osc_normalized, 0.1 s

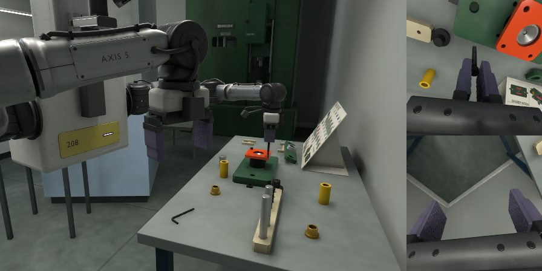R 504 -125 1138, 0 0 -100, 30 96 0, 94. L 463 507 1003, 0 0 -100, -36 93 0, 12. Base. Camera 791 -517 1288, -50 82 -26, 85 52 1

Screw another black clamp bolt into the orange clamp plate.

[0.000, 0.000, 0.000, 0.000, 0.000, 0.000, -1.00, -0.047, 0.090, -0.014, 0.005, 0.004, 0.140, 1.00, 0.000, 0.000, 0.000]
